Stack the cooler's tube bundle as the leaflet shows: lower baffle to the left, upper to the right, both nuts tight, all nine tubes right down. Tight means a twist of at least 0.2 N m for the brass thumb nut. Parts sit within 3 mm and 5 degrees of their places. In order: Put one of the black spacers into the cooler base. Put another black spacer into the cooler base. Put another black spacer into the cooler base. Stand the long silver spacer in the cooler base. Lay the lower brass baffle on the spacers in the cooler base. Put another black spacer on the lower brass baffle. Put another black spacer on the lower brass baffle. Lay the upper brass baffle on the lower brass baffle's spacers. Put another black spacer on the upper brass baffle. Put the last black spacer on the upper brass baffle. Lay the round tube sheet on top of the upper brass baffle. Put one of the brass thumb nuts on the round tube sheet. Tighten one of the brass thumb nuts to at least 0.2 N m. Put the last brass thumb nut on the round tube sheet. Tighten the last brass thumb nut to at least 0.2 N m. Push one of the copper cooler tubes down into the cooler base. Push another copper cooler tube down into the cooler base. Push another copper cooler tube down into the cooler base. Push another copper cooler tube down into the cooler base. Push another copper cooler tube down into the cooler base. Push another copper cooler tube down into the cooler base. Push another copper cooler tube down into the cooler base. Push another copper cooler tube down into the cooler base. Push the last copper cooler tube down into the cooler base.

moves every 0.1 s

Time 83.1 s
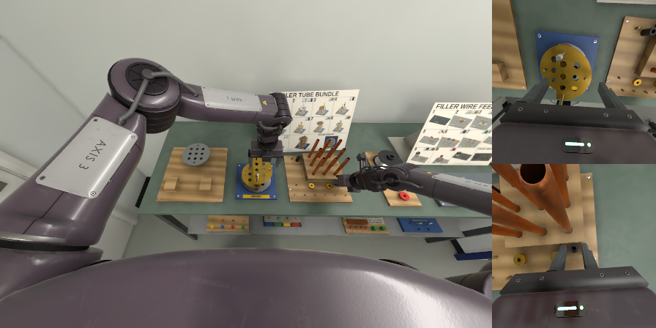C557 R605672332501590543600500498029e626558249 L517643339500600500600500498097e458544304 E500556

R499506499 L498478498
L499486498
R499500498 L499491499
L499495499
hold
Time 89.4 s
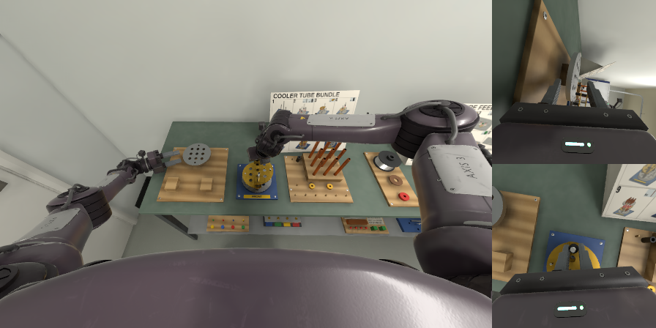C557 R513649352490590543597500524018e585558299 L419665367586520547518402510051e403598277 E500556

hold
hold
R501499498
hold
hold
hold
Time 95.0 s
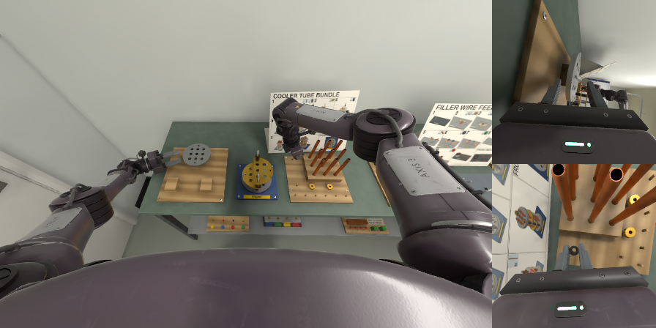C557 R561660361543590509520501402017e569565303 L419666366586520547518402510051e403598276 E500556

R469473475500479500500e514466501
R467475472500477500500e506465501
R465475471499479500500e499469500
R464475471499481500500e493470500
R464474472499481500500e486467500
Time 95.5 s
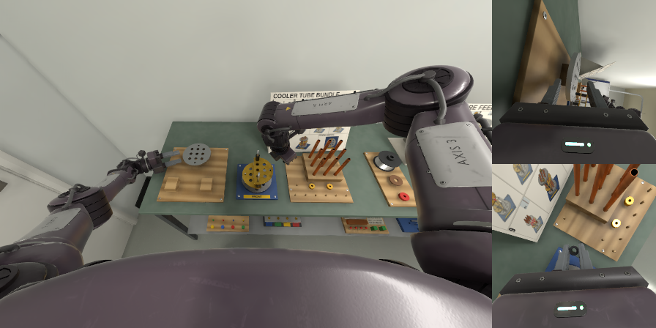C557 R541646347536590526557500418017e573546303 L419665366586520547518402510051e403598276 E500556

R464474471499481500500e484468499
R464475470500481500500e486475498
R464475471500479500500e485473496
R464476472500478500500e482472495
R466479473499481500500e483477495
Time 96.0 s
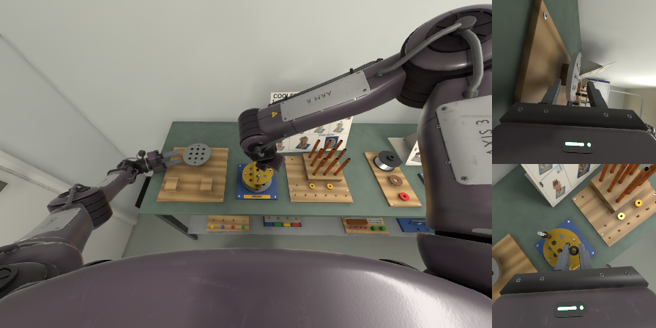C557 R521632332524590538585500447017e565529301 L419666367586520547518402510051e403598277 E500556

R470483475499485500500e486487497
R480493483500492500500
R490502490
R496504495500500501500e492501501
R499502498e494496499
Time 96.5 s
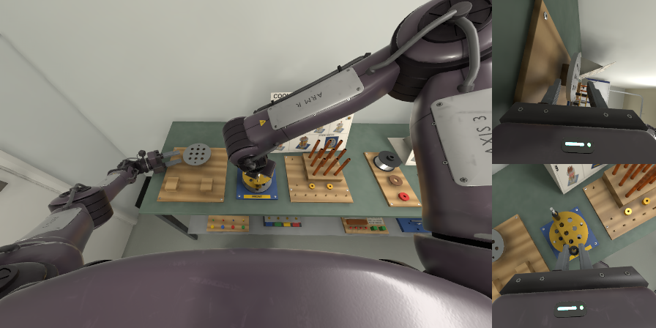C557 R513631326520590539590500456017e559526301 L419666367586520547518402510051e404598277 E500556

hold
hold
R501501499
R502504500
R502506500
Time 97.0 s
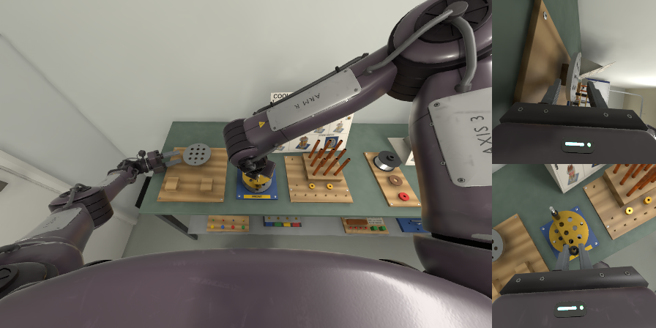C557 R513632326519590539590500456017e558526301 L419666367586520547518402510051e404598277 E500556

R502506500
R501508499
R501512498
R501520498
R501527499
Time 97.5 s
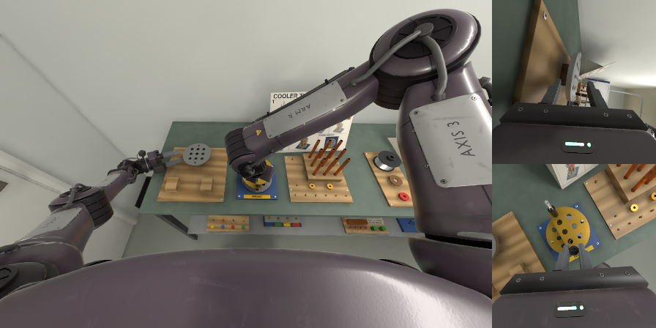C557 R513641326520590539590500455017e556530303 L419666367586520547518402510051e404598277 E500556

R500526498
R501520498
R501513498
R501507498500500500512
R501503498
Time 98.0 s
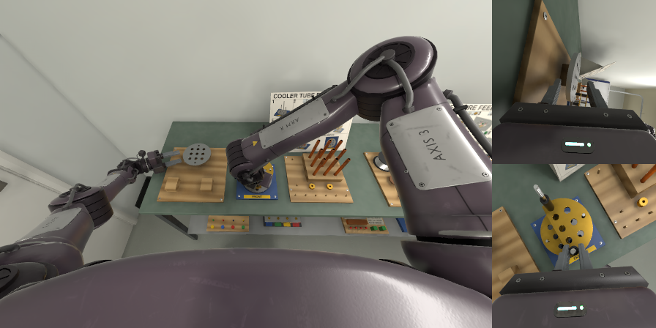C557 R513649326520590539590500455017e553537304 L419666367586520547518402510051e404598277 E500556

hold
hold
hold
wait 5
R501499500
hold
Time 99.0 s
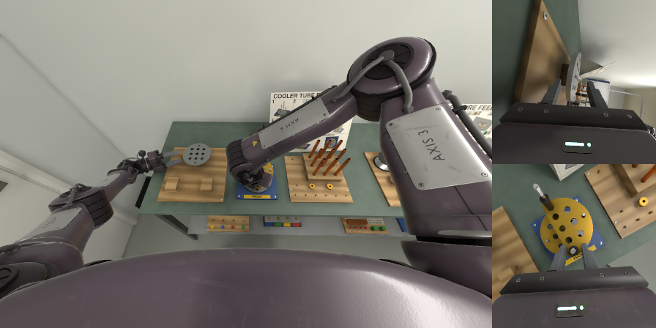C557 R513649326520590539590500455029e553537304 L419666367586520547518402510051e404598277 E500556

hold
hold
R501492499e498492498 L508498500
R501483499e502487497 L515499504
R501476499 L519499506
R501473499 L519500506
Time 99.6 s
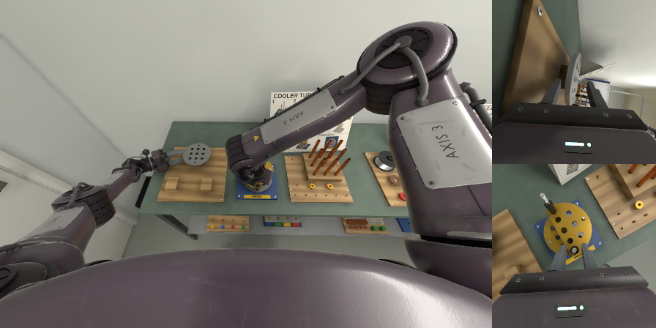C557 R513644326520590539590500456029e555532303 L423666368586520547518402510051e405598278 E500556

R501477499 L519499506500500501500
R502483499 L516499505500500501460
R500488499 L512499503500500500460
R500493499 L509499501500500500460
R501496499 L505498499
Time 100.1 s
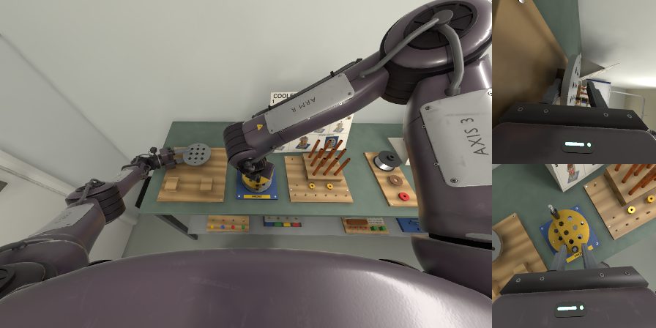C557 R512634326520590539590500455029e557527301 L431667372586521547518402510051e410599280 E500556

hold
L502497496500500500460
L503496497500500500470
hold
hold
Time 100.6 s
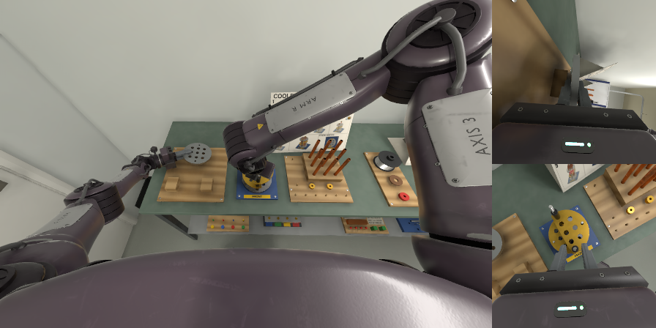C557 R513634326520590539590500455029e557527302 L431666373586519547517402509012e409599280 E500556

hold
hold
hold
hold
R508493499 L501495497
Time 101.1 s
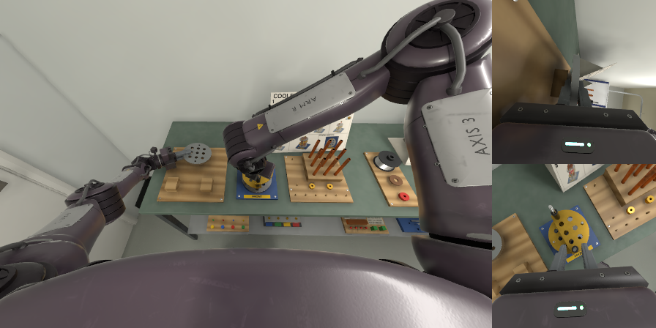C557 R513634326520590539590500455029e557527301 L431666373586518547516402508012e409599280 E500556

R516488500500499500507 L502489497
R525495500497493502500 L505483495
R534507500493488503500e549498492 L509478493
R541517499491484503500e556507489 L514473493503500497500
R543522499491482504500e563522485 L518471492503500495500
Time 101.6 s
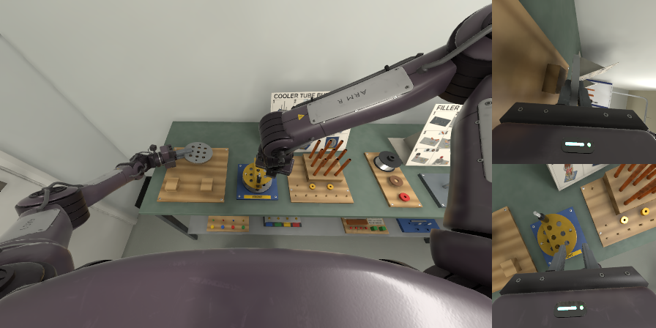C557 R527635327511594534596499471036e579526296 L435661370585523547520403511012e394591273 E500556

R543526499491483503500e563535482 L523470488503501493500
R543527500491484501500e555540479 L529468486504501492500
R542527501491485501500e545538477 L532469485504500493500
R542527500492485500500e534532478 L532469485504500493500
R543528499492485500500e523524482 L533469484504501493500
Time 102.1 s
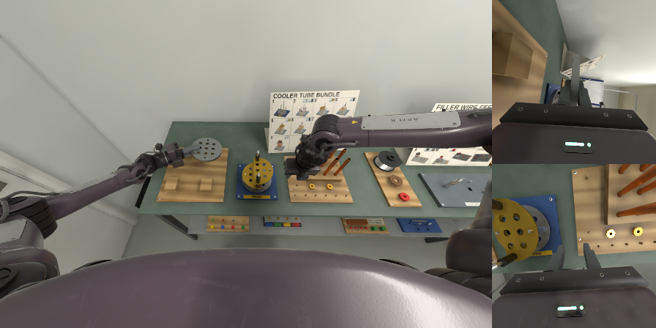C557 R550651327500598518600500501036e607544284 L449647364586513548512401506012e384586265 E500556

R543528500492485500500e516521486 L534471483503501493500
R544527500492485499500e509519492 L534472484503501492500
R542526500492485498500e503516497 L536475483504501492500
R536522500494487498500e501516498 L537480482503501494500
R528516500495490499500 L537483482502501495500
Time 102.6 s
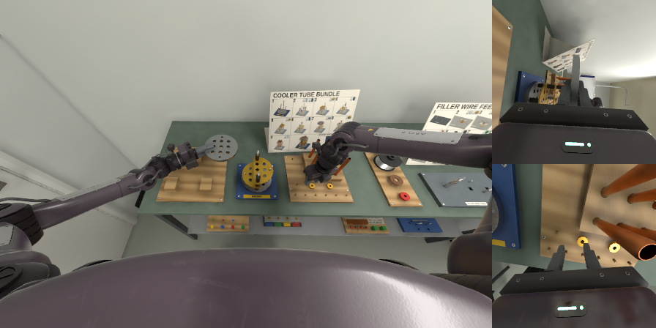C557 R572665328499600502596500528036e613554278 L468635355588504548504400502012e381585261 E500556

R516508499497495499500 L538486482
L539491480
L538492480
R499499498501500500500 L538495480501500497500e511511508
L538497481
